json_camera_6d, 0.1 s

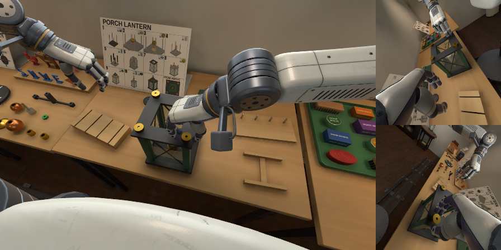R -4 28 422, 1 57 82, -94 -28 20, 30, tips 15 24 124, 24 69 125, 6 69 125, -10 40 64, -22 40 58. L -293 -119 503, 0 57 82, -100 1 -1, 44, tips 15 -17 124, 24 -77 125, 6 -76 125, -10 -40 66, -21 -39 59. Base. Head 14 55. Camera 1348, 0 -57 -82
{"right": {"position": [-0.004, 0.028, 0.422], "rotation": [-0.344, 0.773, -0.533, -0.939, -0.277, 0.204], "gripper": 0.030, "thumb": [0.015, 0.024, 0.124], "index": [0.024, 0.069, 0.125], "middle": [0.006, 0.069, 0.125], "ring": [-0.010, 0.040, 0.064], "little": [-0.022, 0.040, 0.058]}, "left": {"position": [-0.293, -0.119, 0.503], "rotation": [0.011, 0.820, -0.573, -1.000, 0.008, -0.007], "gripper": 0.044, "thumb": [0.015, -0.017, 0.124], "index": [0.024, -0.077, 0.125], "middle": [0.006, -0.076, 0.125], "ring": [-0.010, -0.040, 0.066], "little": [-0.021, -0.039, 0.059]}, "base": [0.000, 0.000, 0.000], "head": [0.240, 0.961]}

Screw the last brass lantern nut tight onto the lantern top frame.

{"right": {"position": [-0.005, 0.027, 0.422], "rotation": [0.007, 0.822, -0.569, -1.000, 0.005, -0.004], "gripper": 0.030, "thumb": [0.014, 0.024, 0.124], "index": [0.024, 0.069, 0.125], "middle": [0.006, 0.069, 0.125], "ring": [-0.010, 0.040, 0.065], "little": [-0.022, 0.040, 0.059]}, "left": {"position": [-0.293, -0.119, 0.504], "rotation": [0.011, 0.819, -0.573, -1.000, 0.008, -0.007], "gripper": 0.044, "thumb": [0.015, -0.017, 0.124], "index": [0.024, -0.077, 0.125], "middle": [0.006, -0.076, 0.125], "ring": [-0.010, -0.040, 0.065], "little": [-0.021, -0.040, 0.059]}, "base": [0.000, 0.000, 0.000], "head": [0.240, 0.961]}
